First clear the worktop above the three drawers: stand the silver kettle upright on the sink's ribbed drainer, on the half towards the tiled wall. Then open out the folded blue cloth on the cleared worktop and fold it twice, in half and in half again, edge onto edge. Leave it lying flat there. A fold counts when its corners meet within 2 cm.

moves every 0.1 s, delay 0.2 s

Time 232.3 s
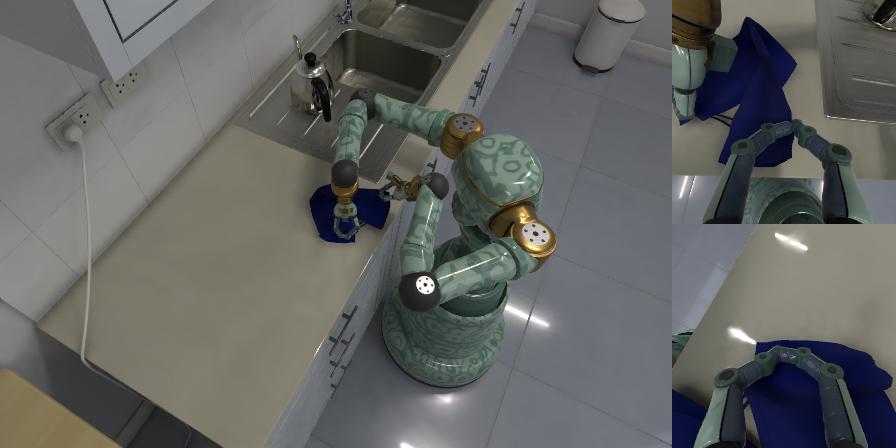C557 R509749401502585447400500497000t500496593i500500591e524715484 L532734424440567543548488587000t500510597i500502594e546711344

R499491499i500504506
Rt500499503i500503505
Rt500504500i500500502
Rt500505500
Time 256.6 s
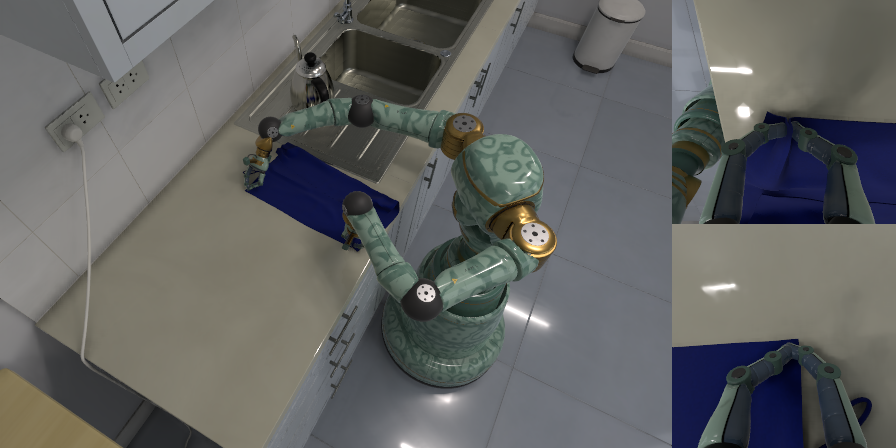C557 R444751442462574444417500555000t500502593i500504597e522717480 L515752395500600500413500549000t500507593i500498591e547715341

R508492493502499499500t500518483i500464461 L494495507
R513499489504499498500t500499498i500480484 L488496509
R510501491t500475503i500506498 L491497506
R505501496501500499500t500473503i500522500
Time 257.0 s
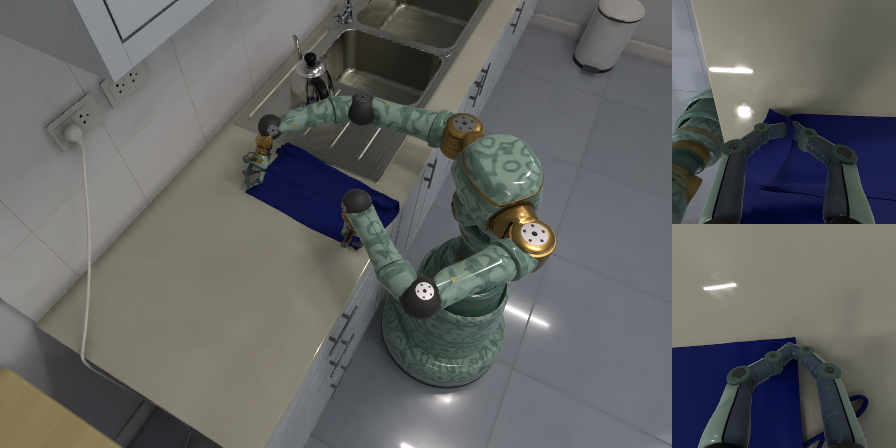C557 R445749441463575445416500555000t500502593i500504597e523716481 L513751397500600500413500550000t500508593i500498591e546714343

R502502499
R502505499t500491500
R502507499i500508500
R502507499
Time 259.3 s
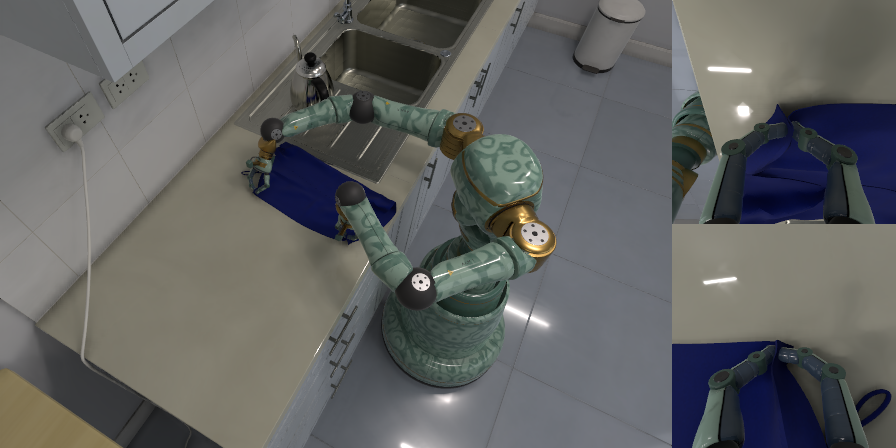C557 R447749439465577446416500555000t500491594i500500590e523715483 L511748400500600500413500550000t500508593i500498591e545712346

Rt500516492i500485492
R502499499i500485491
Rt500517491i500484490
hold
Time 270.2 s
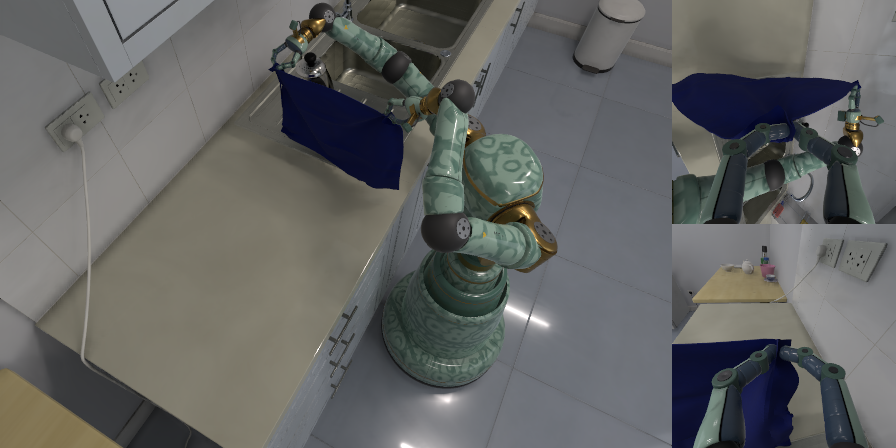C557 R468677476435525428424485563000t500491595i500501592e546704508 L532676432435564540444424531000t500508594i500499590e554675358

hold
hold
hold
hold
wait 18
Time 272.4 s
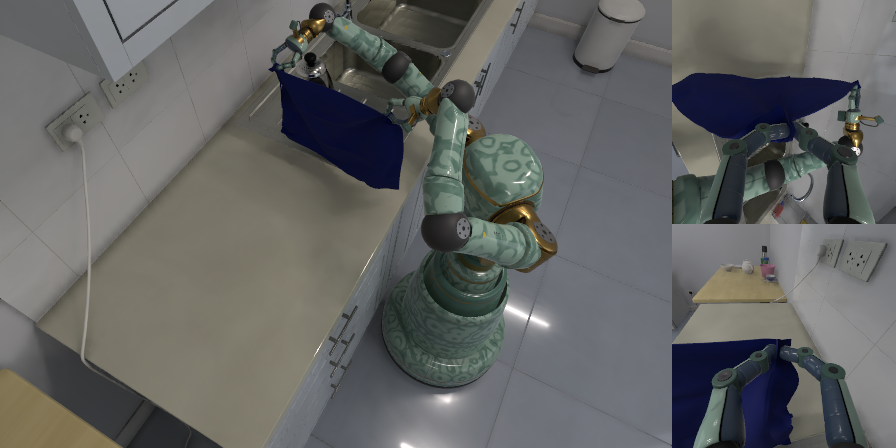C557 R468677476435525428424485563000t500491595i500501592e546704508 L532676432435564540444424531000t500508594i500499590e554675358

hold
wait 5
R497510491502500499500 L498510493499500498500
R492521483503500498500 L494521487498500496500
R490525479504500497500 L492526483497500495500
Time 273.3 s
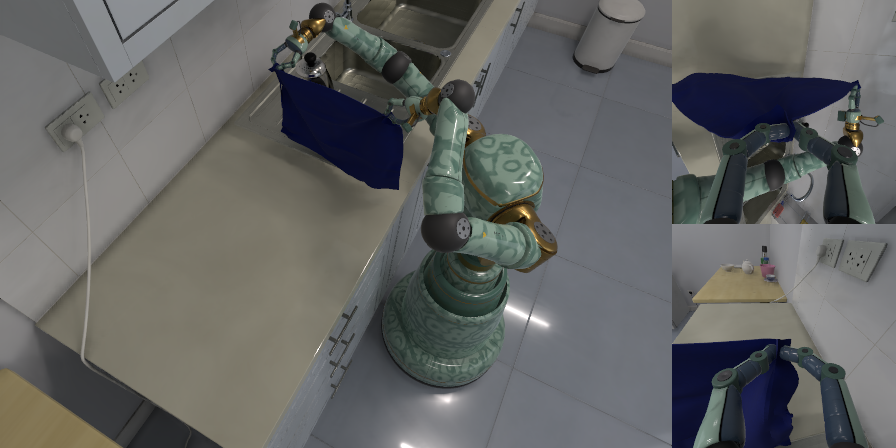C557 R468677475435525428424485563000t500491595i500501593e546704508 L532677432435565540443424531000t500508594i500499590e554675358

R491525478504500497500 L492526482496500494500
R490527476504501498500 L491527479496500493500
R488529474505502498500 L489529476495500492500
R487530472506502498500 L487531474494500491500
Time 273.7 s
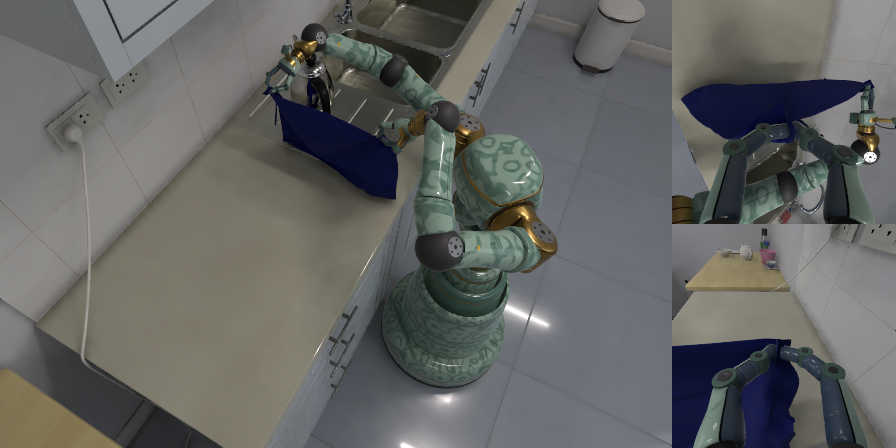C557 R463689466436532430423485562000t500491595i500502593e544706507 L528688424441572537437431535000t500509594i500500590e551682352

R487531472507502499500 L487531474494500490500
R487530472506502499500e488501488 L487531474494500491500
R487530472506502498500e485499486 L487530474494500491500
R487530472506502498500 L487530474494500491500
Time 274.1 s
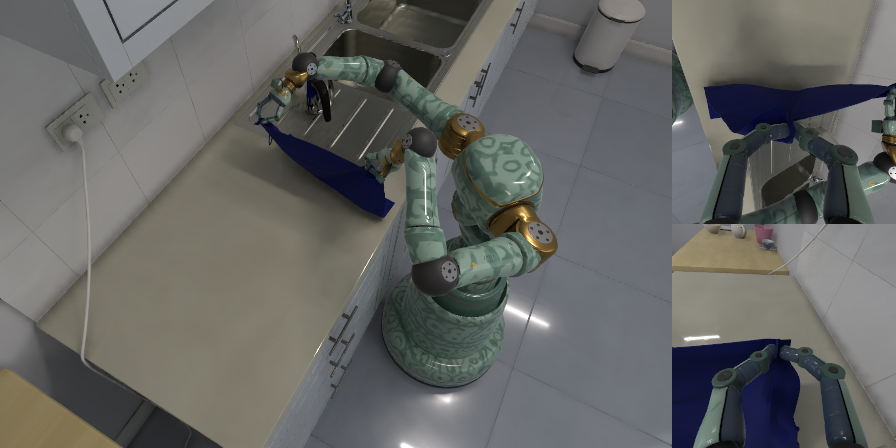C557 R456703455435540435425481563000t500491595i500502593e540708504 L522703413452582530428443541000t500509594i500500591e550692344

R487531472506502499500 L486530473495500491500
R487530472506503499500 L486529473494500490500
R487528473506504498500 L487529473493500490500
R487527473506504498500 L487528474494500490500
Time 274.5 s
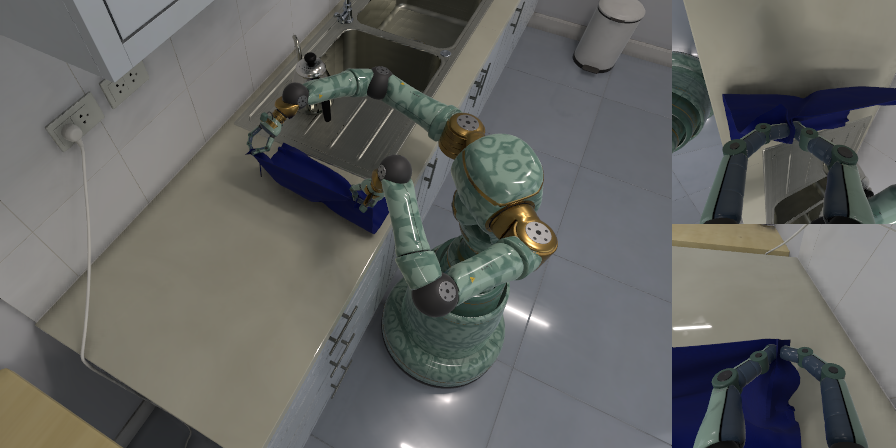C557 R450717443434547441426477564000t500491595i500502593e534709498 L515716402464591523421458545000t500508594i500500591e551700338

R487527472505504498500 L486528474494500490500
R487528472505505498500 L486528473493500490500
R487528473506505498500 L486528473493500490500
R488526473506504498500 L487527474494500490500
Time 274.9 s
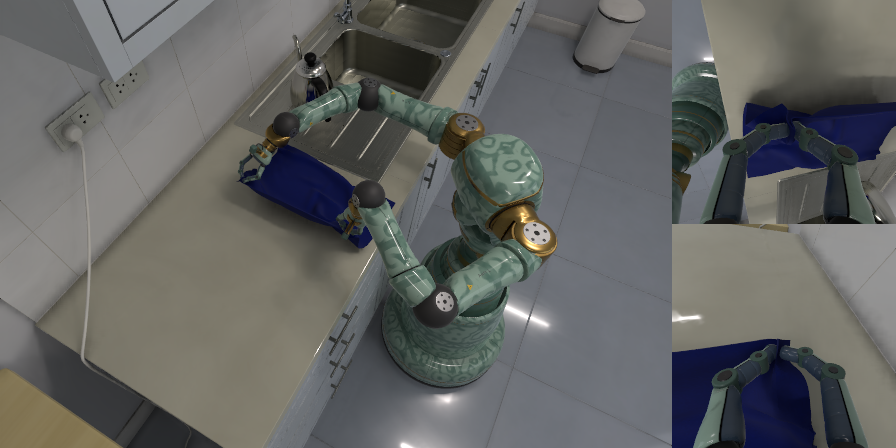C557 R443730431433554449429474566000t500491595i500502593e526710488 L509730390479597513416475548000t500508594i500500591e551706335

R488524474505504499500 L488524475495500491500
R490520477504505499500 L489521478496500493500
R492517480503505499500 L490518480496500495500
R492516481502505499500 L491517481497500496500i500530464
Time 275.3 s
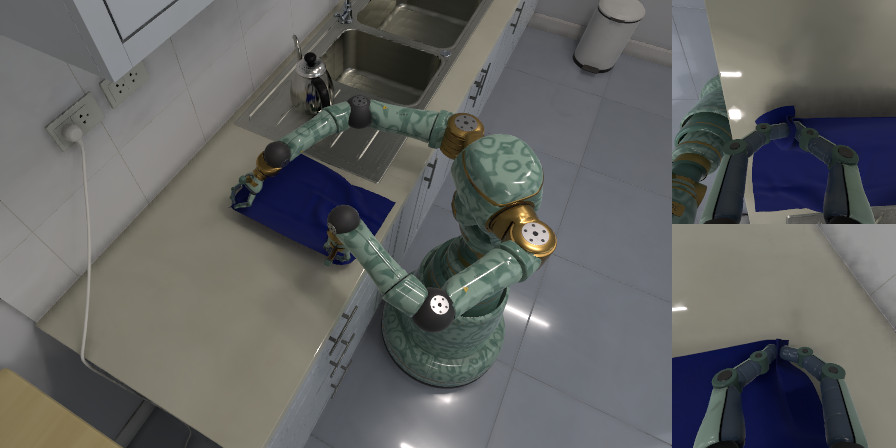C557 R436743418431560459434471569000t500491595i500502593e519713471 L502742378495600504414493550000t500509594i500500591e551712335

R492515482502505500500 L492515483497500496500
R496509489502503500500 L496509489
hold
hold
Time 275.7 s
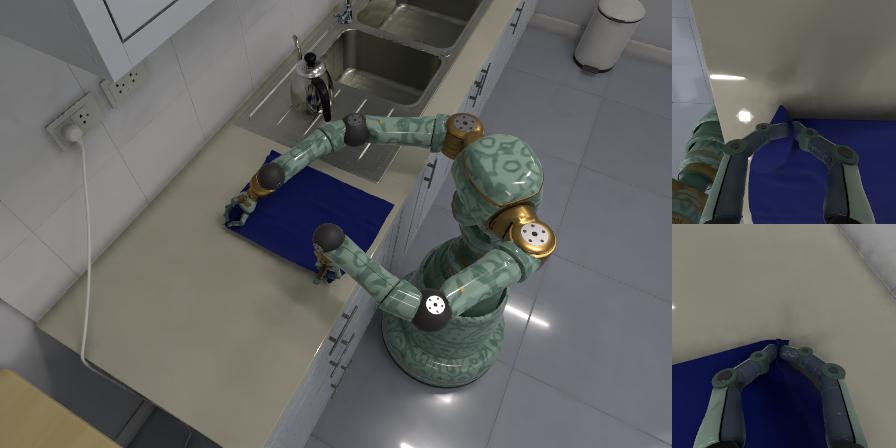C557 R432749412429562465438469572000t500491595i500502593e517715461 L498749371500600500414500550000t500509594i500500591e550714335

hold
R502499500
hold
Rt500521487i500478484
Rt500523485i500476481
Rt500526481i500473475
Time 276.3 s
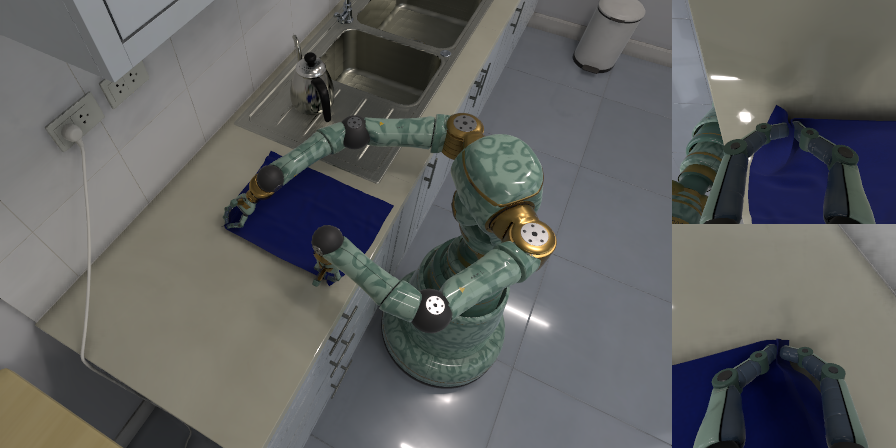C557 R432749411429562465438469572000t500490596i500502593e517716459 L498749371500600500413500550000t500509594i500499591e550714335

Rt500527480i500473474
Rt500521487i500479484
Rt500518490i500483489
hold
hold
Ri500482488
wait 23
Rt500513493i500488493 Lt500475481i500525476
Rt500502498i500503500 Lt500491496i500506497
Rt500492501i500515504 Lt500507502i500486505
Rt500491501i500517504 Lt500510502i500482505
Rt500490501i500516503 Lt500512503i500479505
Rt500496500i500507501 Lt500506501i500489502
Rt500499500 Li500497500
R503497500 L501498500i500501500
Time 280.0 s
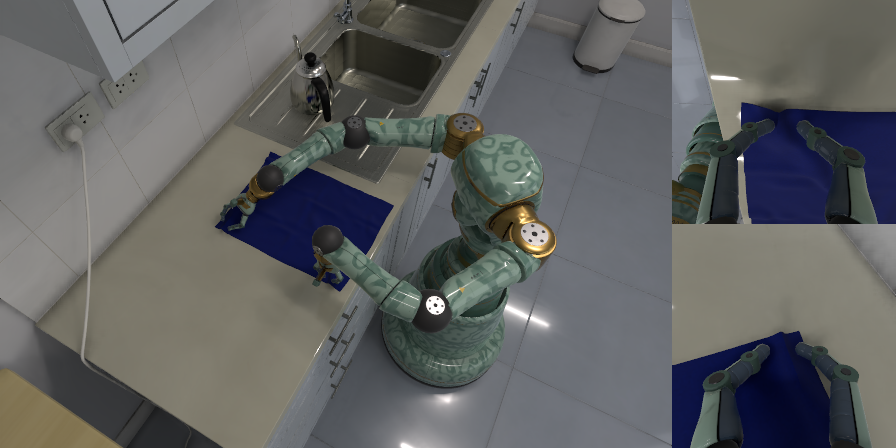C557 R432749411429562466438469572023t500482596i500516597e517716459 L498749371500600500413500550022t500517596i500485596e550714335

R506482501 L501488500
R510466503500501500500t500495500i500505500 L502477500t500505500i500495500
R518468504499504497500 L504477501500504501500i500495500
R526478503499508493500e504479514 L505484501500509501500
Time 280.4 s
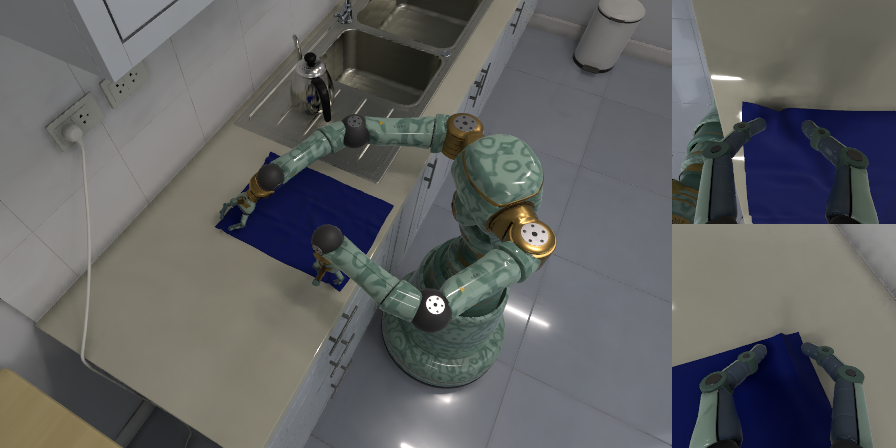C557 R433746412429562466438469572026t500481596i500519597e517714461 L498747371500600500413500550027t500519596i500481597e550713335

R532488503499511490500 L505491501500512501500
R536494504498513488500 L505495500500514502500
R537497504498513488500 L504497500499515502500
R538498504498513488500 L504498501499516502500
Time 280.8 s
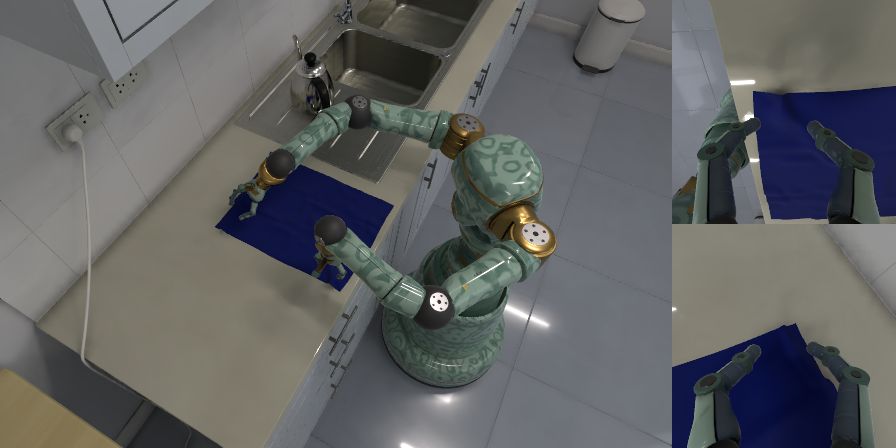C557 R442736413432568472444476579035t500476596i500523597e519705468 L500740371499600500420499560036t500524596i500477597e551710335

R537498504498514487500 L505498501500516502500
R537498504498514487500 L505498501500516502500
R538498503498513488500 L505499500499516502500
R537498504498513488500 L505500500499516502500
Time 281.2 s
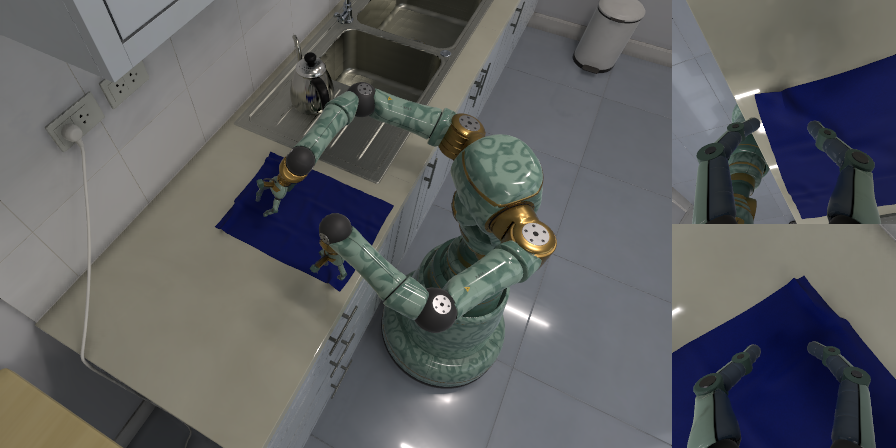C557 R458736415441579483458488590036t500476596i500523597e521701474 L501739371496600500436497577037t500524596i500476597e552710333

R537499504498514487500 L505500501500516502500
R537498504498514487500 L505499501500516502500
R537498504498513488500e503493503 L505499501499516502500
R537498504498513488500 L505500501499516502500
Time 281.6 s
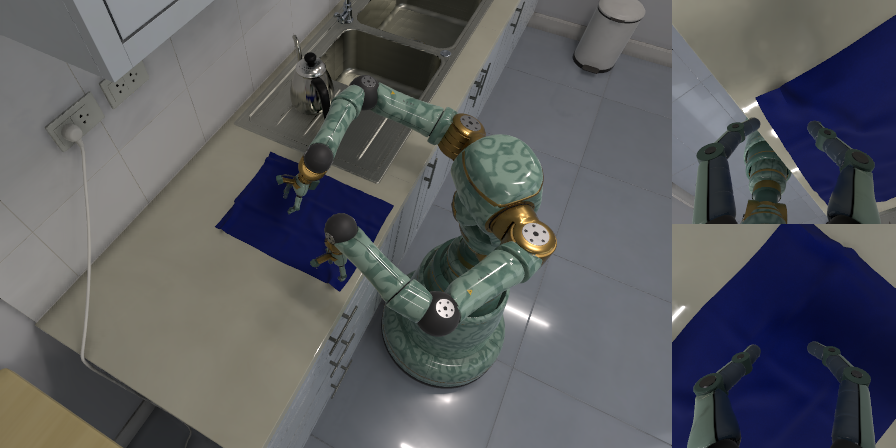C557 R475735417454589491476497597036t500476596i500523597e523699478 L502739372493600500457497590037t500524596i500476597e553710332

R537498504498513488500 L506500501500517502500
R537499504498514488500 L506500500500517502500
R537499504498514487500 L505499500499516502500
R537498505498513487500 L505499501499516502500
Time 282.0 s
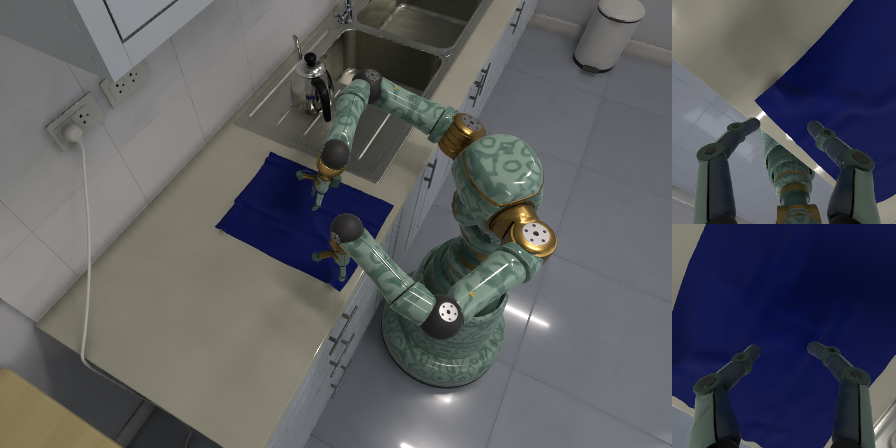C557 R493735419472596496499504600036t500476596i500523597e525696481 L505739372490599502485496599037t500524596i500476597e555711329

R536498505498513488500 L505499501500516502500
R537499504498513488500 L505500501500516502500
R537499504498513488500e504498505 L505500500500516502500
R536499504499514487500e505496507 L505500500500516502500
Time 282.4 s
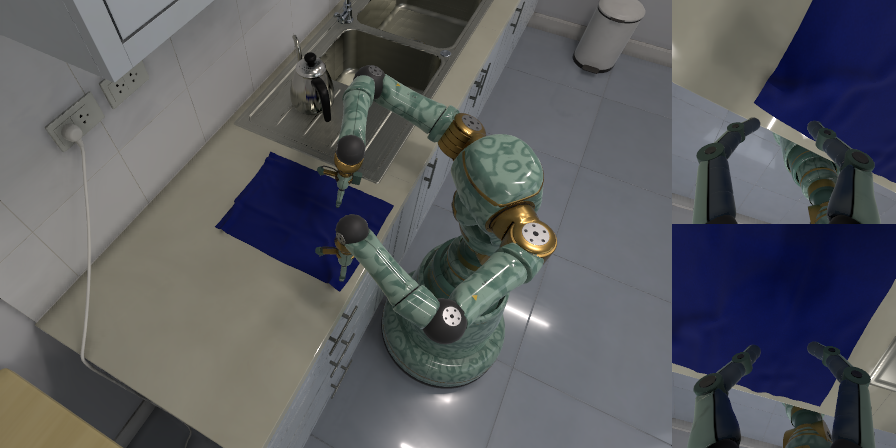C557 R507735421488599497518505598036t500476596i500523597e527696484 L506739373488599504506497600037t500524596i500476597e556711328

R536499504498514487500e505499508 L505500501499516502500
R535501504498513488500e504503508 L504500501499516502500
R530508502499510491500 L504502500500515502500
R526515499499506494500 L504504500500513502500
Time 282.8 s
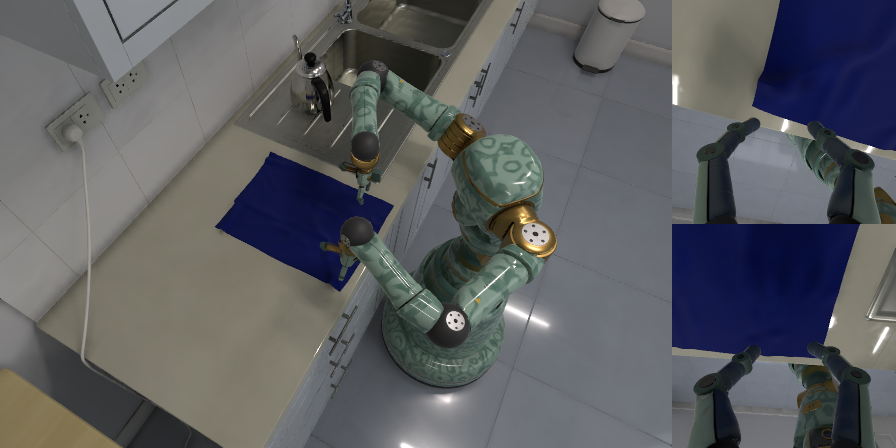C557 R523735423506600495538502592036t500476596i500523597e529695487 L508739373486599506531498595037t500524596i500476597e557712327

R520522496499503497500 L503511500500509501500
R514525495 L503517500
R508517496 L503512500
R504506499 L502504500
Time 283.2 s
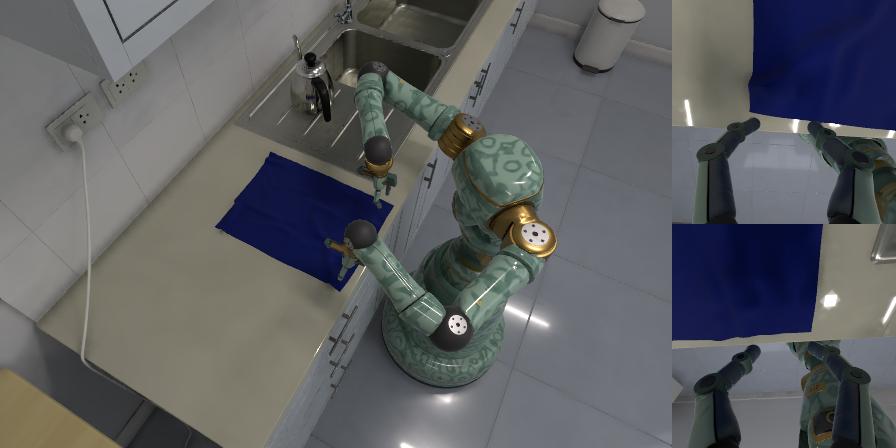C557 R535741422515599492548500588036t500476596i500523597e529698489 L509742373485598509548500588037t500524596i500476597e558714325

hold
R501499500
hold
hold
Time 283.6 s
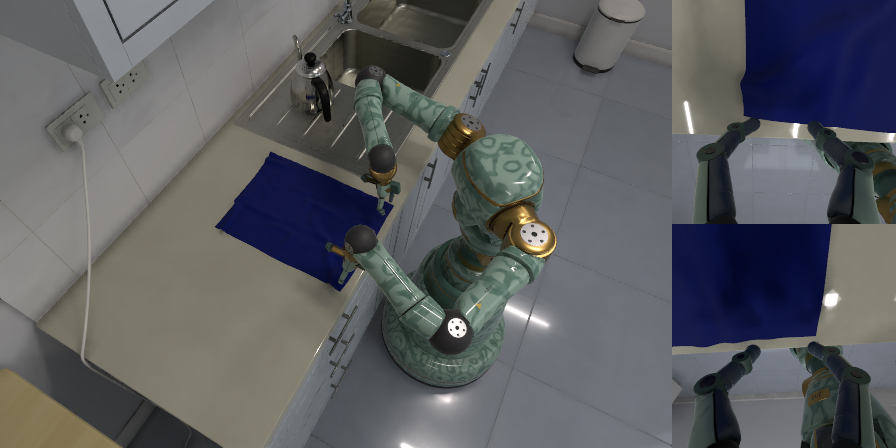C557 R537746422515598492548500588036t500476596i500523597e528700488 L509746373485599509549499587037t500524596i500476597e559715325

R500500500 L501499501
hold
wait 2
R503506501 L499507496
R504514502 L497514492
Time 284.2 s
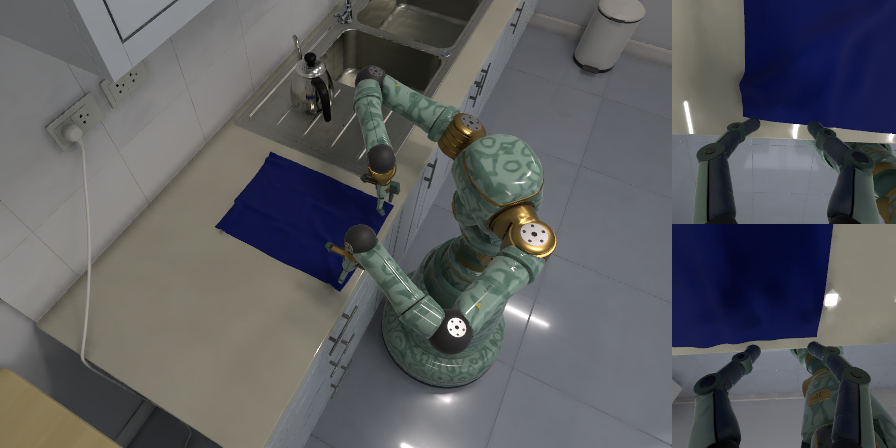C557 R536746422515599492548500588036t500476596i500523597e528700488 L509745373485599509549499587037t500524596i500476597e559715325

R504515502 L498515494
R502512501t500505500i500495500 L500512498t500495500i500505500
R501507499 L501507501
R500504498 L502503502t500495500
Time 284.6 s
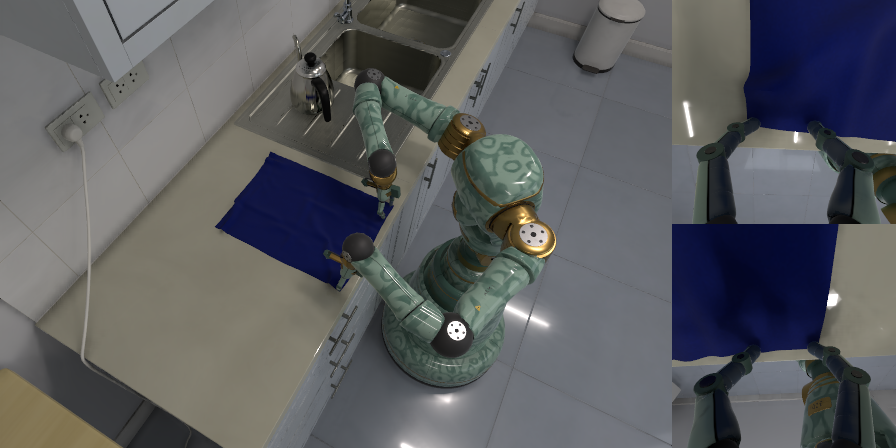C557 R537751422515599492548500588036t500476596i500523597e528702488 L508751371485599509549499587037t500524596i500477597e560718324

R499504497t500505500 L502503502t500495500i500505500
R499504497 L502503502i500505500
R499504497t500504501i500496501 L502503502t500495500
R499504498t500504501i500500501 L502503502i500504500
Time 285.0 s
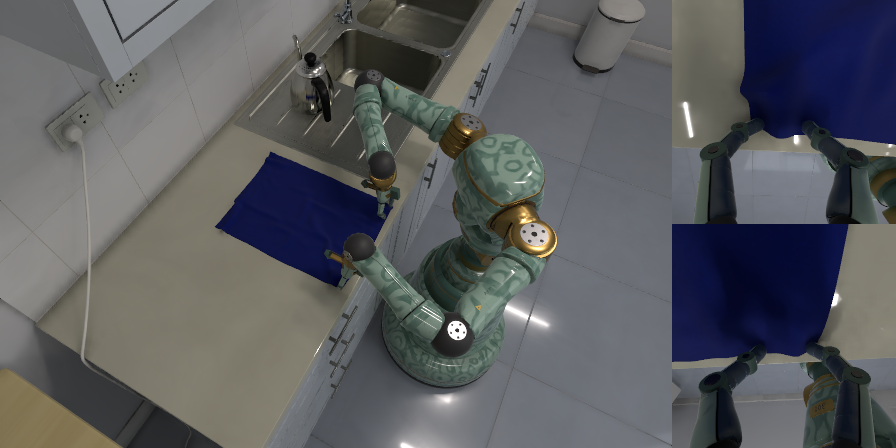C557 R537751421515599492548500588029t500482596i500522596e527703487 L508751372485598509549500587028t500519596i500480596e559718324

R499504498t500504501 L502503503t500496500i500504500
R499504498t500504500 L502503503499500500500t500496501i500504501
R500504498t500505500i500500501 L502503503t500496501
R500504498t500504500 L502503502t500496501i500503501
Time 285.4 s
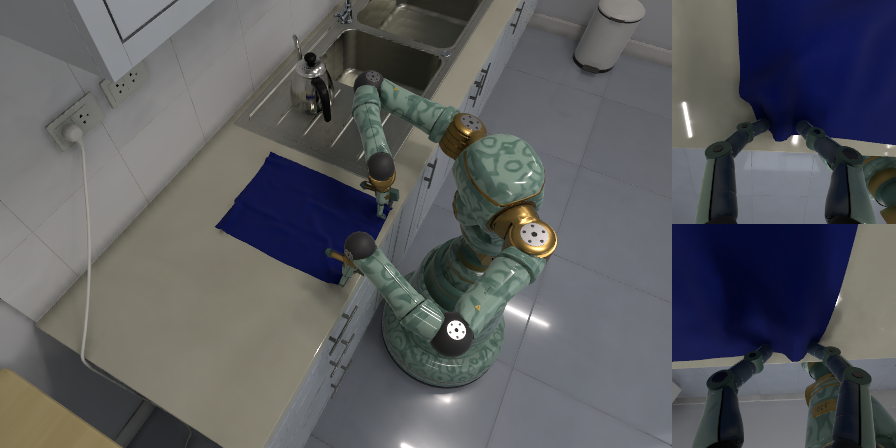C557 R536751420515599492548500588025t500487596i500524596e526703486 L509751373485598509549500587018t500514596i500485596e559719325

Rt500504500i500500501 Lt500496500i500504500
R501503499t500504500 L501502500t500496500i500504500
R501497500i500500501 L501496501t500501500i500504500
R501490500t500504500 L502489501t500501500i500504500
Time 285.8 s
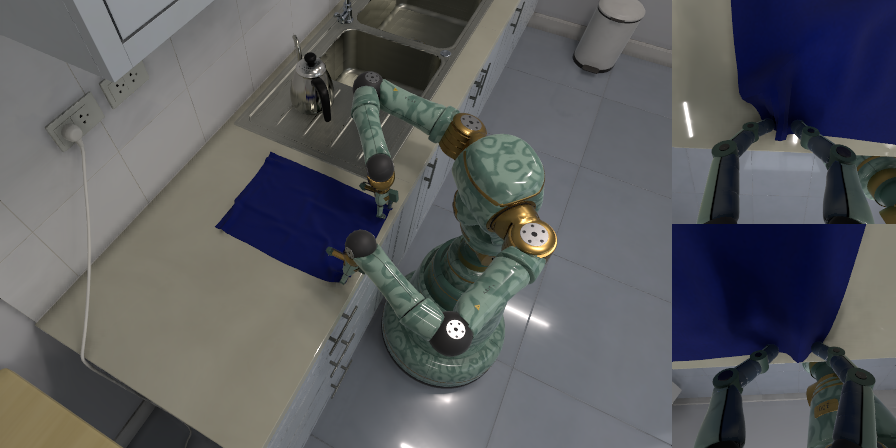C557 R536751419515599492548500588024t500491596i500527596e526703485 L509751374485598509549500587010t500510596i500489596e559718325

R501484499t500504500 L502483501i500504500
R502483499t500504500 L503483501i500504500
R501489500t500504500 L502489501i500504500
Rt500504500e501495499 Li500504500
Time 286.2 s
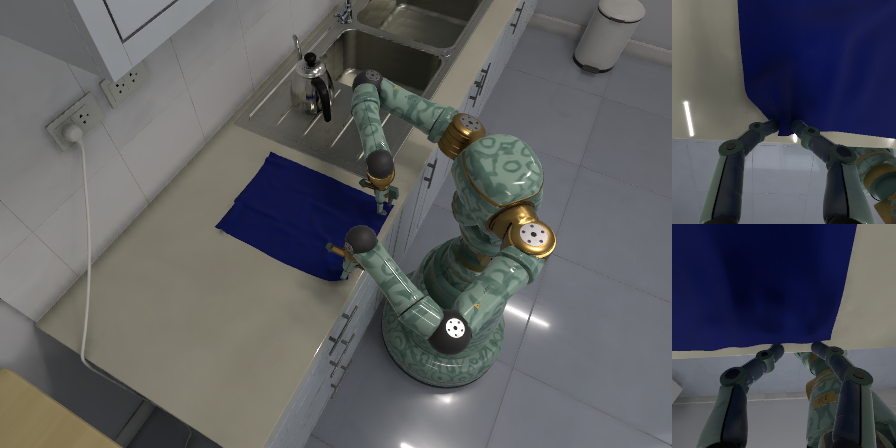C557 R536747419515599492548500588020t500495596i500526597e526701485 L509747374485599508549500587007t500511596i500493596e559717325

R501499500t500504500 Li500504500
Rt500507496i500486497 Li500504500
Rt500519484i500463482 Li500505500
Rt500497501i500495500 Li500505500
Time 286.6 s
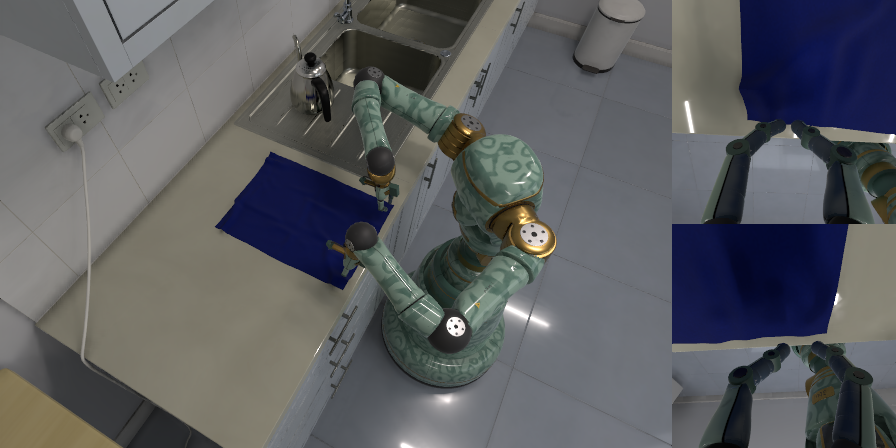C557 R536745419515599492548500588015t500500596i500526597e527699485 L509745374485599508549500587003t500511596i500497597e558715325

Ri500499503 Lt500491496i500513492
Ri500500502 Lt500476485i500528472
Ri500496501 Lt500468471i500532449
Ri500495500 Lt500469472i500531451
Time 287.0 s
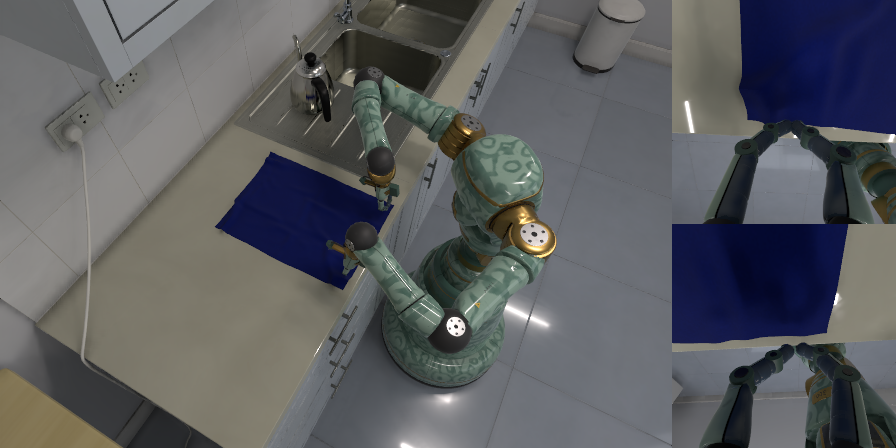C557 R536745419515599492548500588003t500501595i500514597e527699485 L509745374485599508549500587000t500509595i500503596e558715325

Rt500485500i500505500 Lt500473476i500528459
Rt500477500i500512500 Lt500486490i500515483
Lt500508500i500492500
Lt500519501i500469504
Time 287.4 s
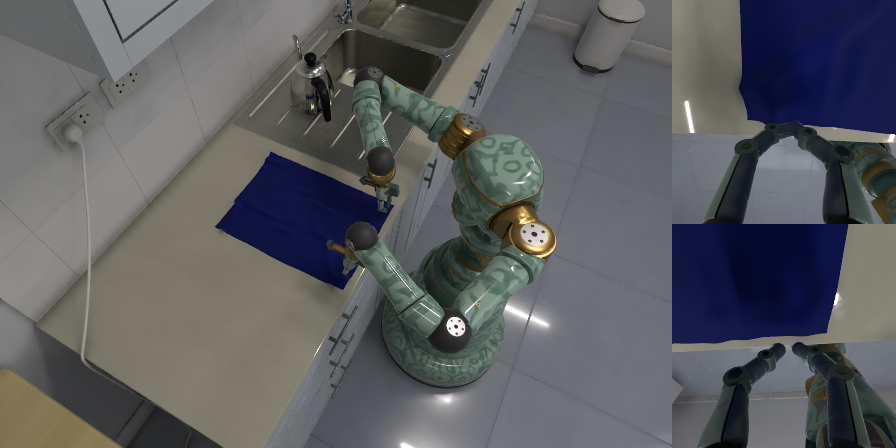C557 R536745419515599492548500588010t500492597i500513597e527699485 L509745374485599508549500587000t500508595i500505593e558715325

Li500470505
Lt500512501
Li500490500
Lt500500501i500497500
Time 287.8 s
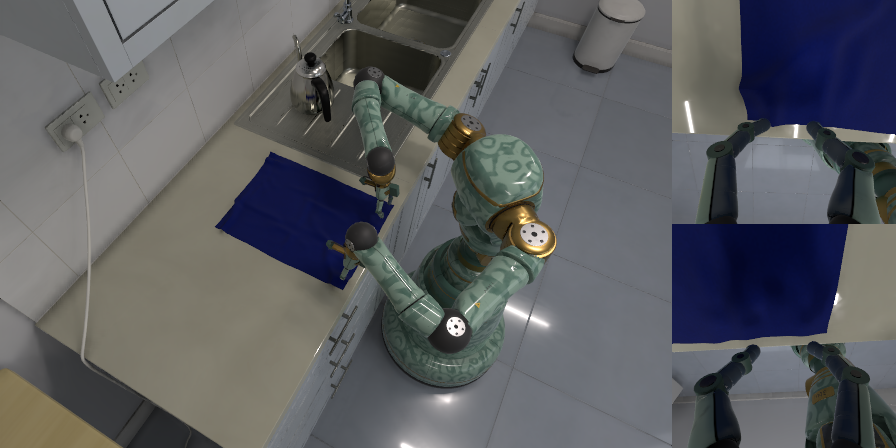C557 R536745419515599492548500588036t500476596i500523597e527699485 L509745374485599508549500587034t500525596i500480597e558715325

R502501501
R504505503 Lt500499500
R505509505 Lt500499500i500501500
R505509506 Lt500499500
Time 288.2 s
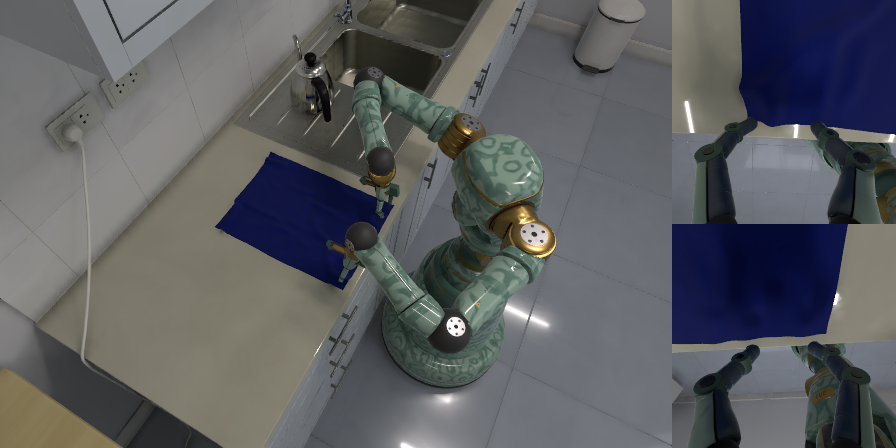C557 R536746419515599492548500588037t500476596i500523597e527699486 L509745374485599508549500587041t500526597i500474597e558715325

R504510504 Lt500499500
R503512502 Lt500499500i500501500
R502510501 Lt500499500i500501500
hold
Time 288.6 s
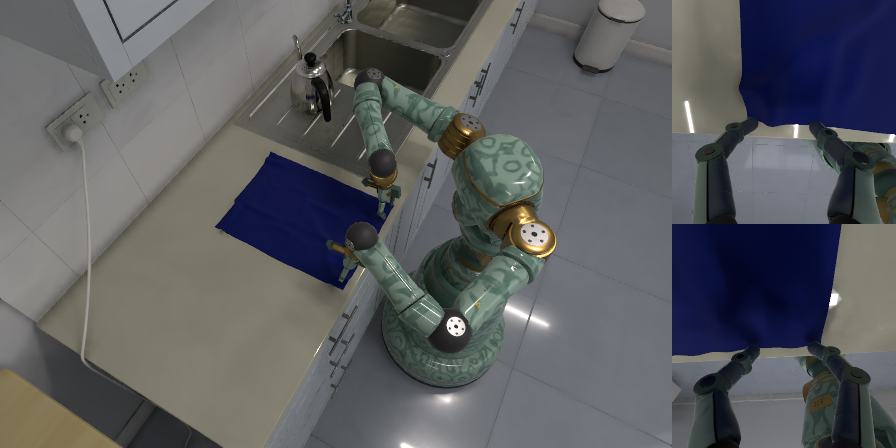C557 R537750421515599492548500588037t500476596i500523597e527701487 L509745374485599508549500587039t500525597i500475597e558715325

R501504500t500505500i500495500
Rt500505500
hold
Rt500505501
hold
Ri500501501
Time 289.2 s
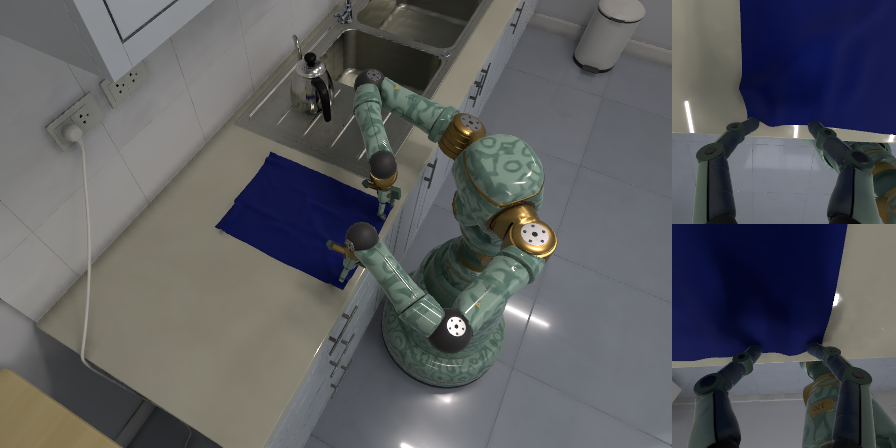C557 R537751422515599492548500588034t500477596i500523596e527702488 L509745374485599508549500587038t500524597i500476597e558715325

Rt500505500
Rt500505500
Rt500503500
Rt500515495i500479493 L501499500
Rt500529485i500461476
Rt500535472i500457456
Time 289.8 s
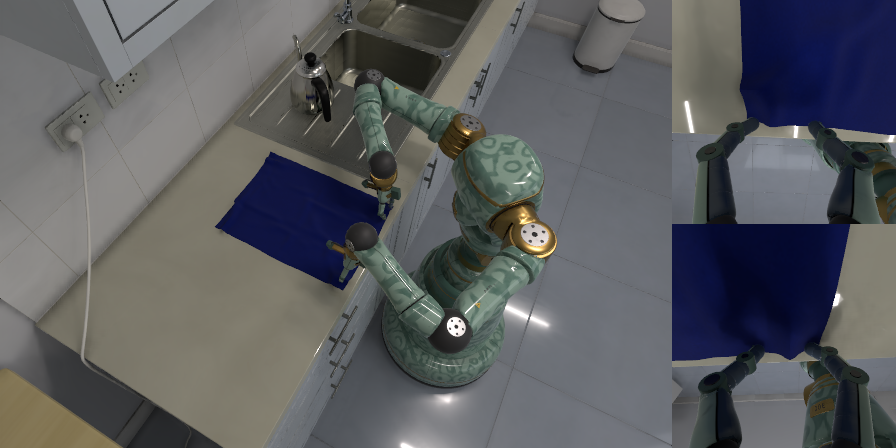C557 R537751421515599491548501588030t500480596i500521596e527702488 L509745374485599508549500587038t500524597i500476597e558715325

R501499498t500526478i500468465
R498493494t500525479i500469468
R496489491
R496488490t500525478i500468466
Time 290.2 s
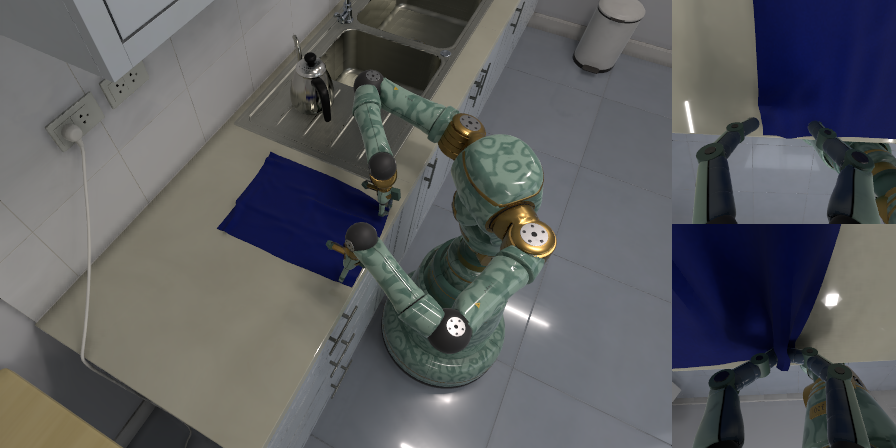C557 R537752421515598492548500588000t500494591i500504590e527703487 L509745374485599508549500587038t500524597i500476597e558715325

R497490492t500526477i500468465
R499494496t500527476i500468464
R500498499i500468463
hold
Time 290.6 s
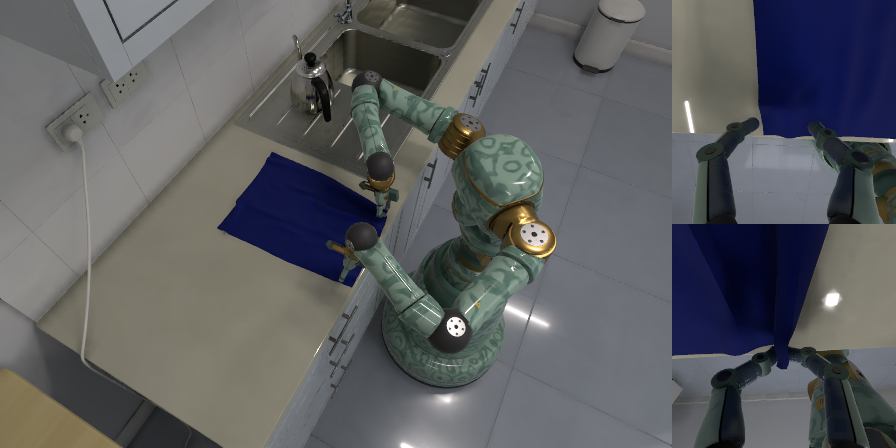C557 R535748417515599492548500588000t500494592i500503592e525700484 L509745374485599508549500587038t500524597i500476597e558715325

hold
hold
L506504501
L510508501
L512509501
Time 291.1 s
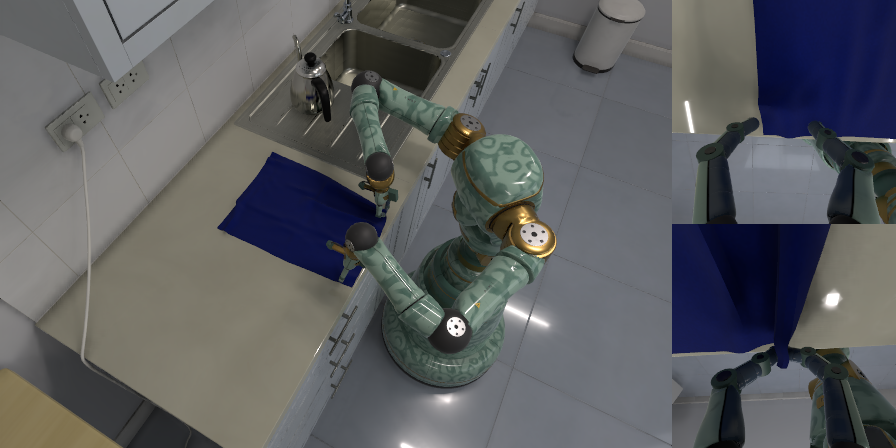C557 R535748417515599492548500588000t500494593i500503592e525700483 L510746374485599508549500587038t500524597i500476597e559716325

L511509501
L507511500
L504512500
L502507500
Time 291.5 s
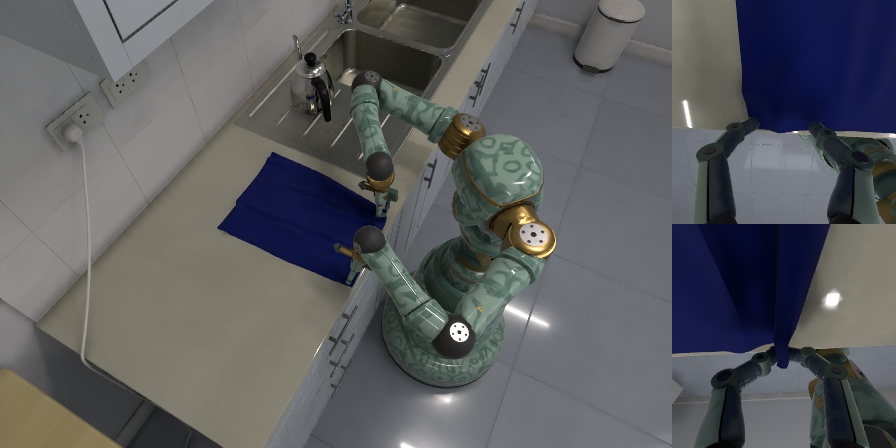C557 R535748417515599492548500588000t500494593i500503592e525700483 L514749374485598508549500587038t500524597i500476597e560717323

hold
L501503500t500495500i500505500
hold
hold
Lt500495500i500505501
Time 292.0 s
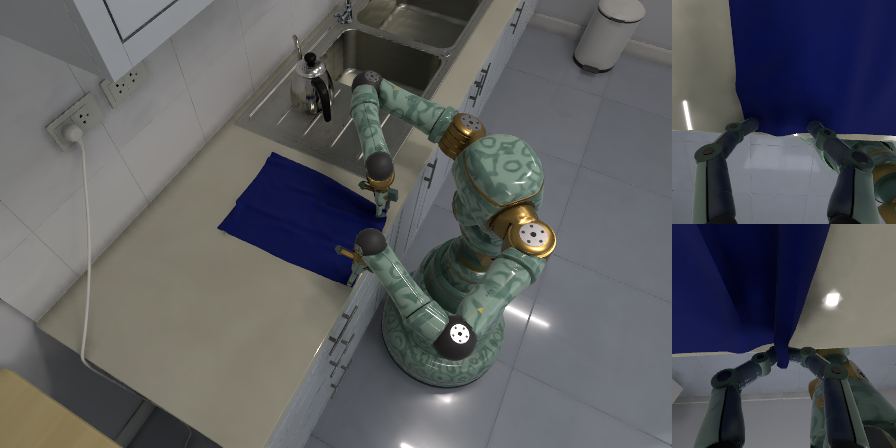C557 R535748417515599492548500588000t500494593i500503592e525700483 L514751374485598508548500587036t500523596i500476596e561719323

Lt500495500
Li500504500
Lt500495500i500504500
Lt500495500i500504500
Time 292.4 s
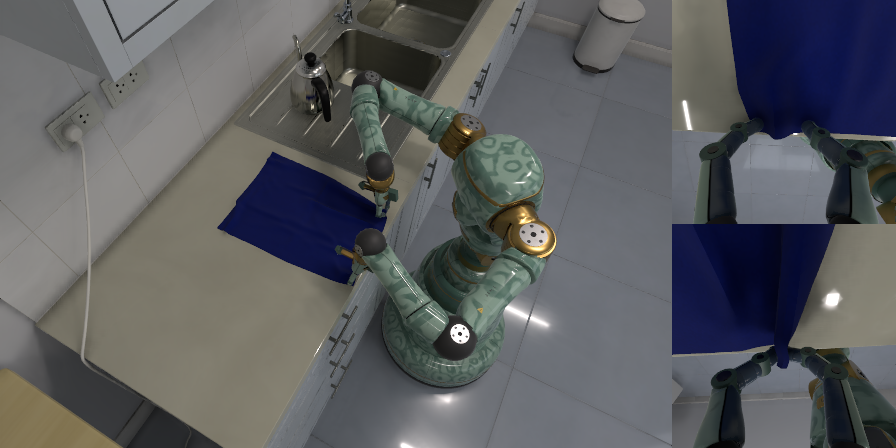C557 R535748417515599492548500588000t500494593i500503592e525700483 L514751374485598508548500587027t500518596i500480596e561719323

Li500504500
Lt500496500i500499500
Lt500496501i500498501
hold
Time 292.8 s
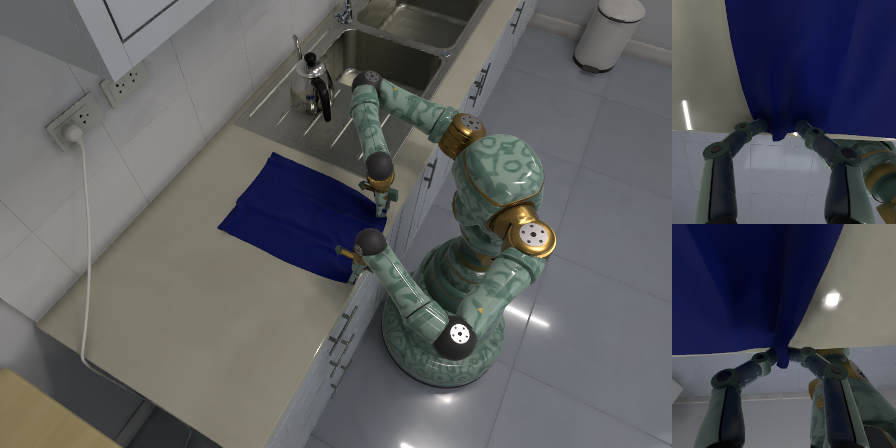C557 R535748417515599492548500588000t500494593i500503592e525700483 L514751374485598508548500587020t500513596i500483596e561719323

Lt500496501
Lt500495500
Lt500495500
Lt500495500
Lt500496501
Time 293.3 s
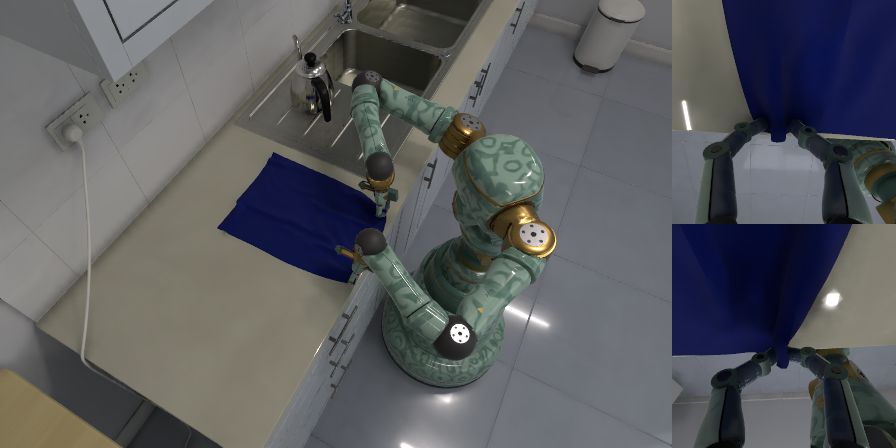C557 R535748417515599492548500588000t500494593i500503592e525700483 L514751375485598509549500587015t500508596i500482596e561719323

Lt500496501
Lt500496501
Lt500496500
Lt500494497i500510498
